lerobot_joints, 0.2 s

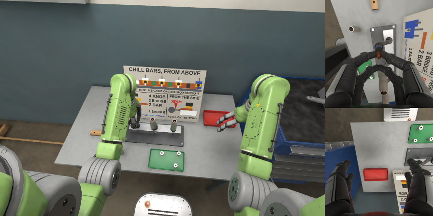R joints 15 -31 94 53 113 156 8, 439 -291 1042, 0 0 -100, 0 100 0, 126, tips 18 -74 147, 18 74 147, -18 74 147, -18 -74 147. L joints -2 -22 76 57 123 144 -63, 474 181 979, 0 0 -100, 99 -16 0, 7, tips 19 11 145, 18 -12 145, -18 -4 146, -18 4 146. Torso joints 796. Base. Head 5 55. Camera 105 7 1632, 57 5 -82, 9 -100 0
{"right_j1.pos": 14.7, "right_j2.pos": -31.3, "right_j3.pos": 94.1, "right_j4.pos": 53.0, "right_j5.pos": 112.9, "right_j6.pos": 156.1, "right_j7.pos": 8.2, "right_grip.pos": 100, "right_thumb_x.pos": 18.4, "right_thumb_y.pos": -73.8, "right_thumb_z.pos": 146.7, "right_index_x.pos": 18.4, "right_index_y.pos": 73.7, "right_index_z.pos": 146.7, "right_middle_x.pos": -18.4, "right_middle_y.pos": 73.7, "right_middle_z.pos": 146.7, "right_ring_x.pos": -18.4, "right_ring_y.pos": -73.7, "right_ring_z.pos": 146.7, "left_j1.pos": -2.3, "left_j2.pos": -21.8, "left_j3.pos": 75.8, "left_j4.pos": 56.9, "left_j5.pos": 123.3, "left_j6.pos": 144.0, "left_j7.pos": -63.5, "left_grip.pos": 5, "left_thumb_x.pos": 19.2, "left_thumb_y.pos": 10.7, "left_thumb_z.pos": 144.8, "left_index_x.pos": 18.4, "left_index_y.pos": -11.9, "left_index_z.pos": 144.7, "left_middle_x.pos": -18.4, "left_middle_y.pos": -4.4, "left_middle_z.pos": 146.0, "left_ring_x.pos": -18.4, "left_ring_y.pos": 4.5, "left_ring_z.pos": 145.9, "t1.pos": 796.2, "forward.pos": 0.0, "left.pos": 0.0, "turn_left.pos": 0.0, "pan.pos": 5.0, "tilt.pos": 55.0}

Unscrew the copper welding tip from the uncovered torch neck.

{"right_j1.pos": 14.8, "right_j2.pos": -31.2, "right_j3.pos": 94.0, "right_j4.pos": 53.0, "right_j5.pos": 112.9, "right_j6.pos": 156.1, "right_j7.pos": 8.2, "right_grip.pos": 100, "right_thumb_x.pos": 18.4, "right_thumb_y.pos": -73.8, "right_thumb_z.pos": 146.7, "right_index_x.pos": 18.4, "right_index_y.pos": 73.6, "right_index_z.pos": 146.7, "right_middle_x.pos": -18.4, "right_middle_y.pos": 73.6, "right_middle_z.pos": 146.7, "right_ring_x.pos": -18.4, "right_ring_y.pos": -73.6, "right_ring_z.pos": 146.7, "left_j1.pos": -2.5, "left_j2.pos": -20.1, "left_j3.pos": 73.7, "left_j4.pos": 57.9, "left_j5.pos": 122.3, "left_j6.pos": 145.3, "left_j7.pos": -55.3, "left_grip.pos": 0, "left_thumb_x.pos": 18.8, "left_thumb_y.pos": -18.0, "left_thumb_z.pos": 126.9, "left_index_x.pos": 18.4, "left_index_y.pos": 29.9, "left_index_z.pos": 113.8, "left_middle_x.pos": -18.4, "left_middle_y.pos": 39.4, "left_middle_z.pos": 109.1, "left_ring_x.pos": -18.4, "left_ring_y.pos": -39.4, "left_ring_z.pos": 109.0, "t1.pos": 796.3, "forward.pos": 0.1, "left.pos": 0.1, "turn_left.pos": 0.0, "pan.pos": 5.1, "tilt.pos": 55.0}
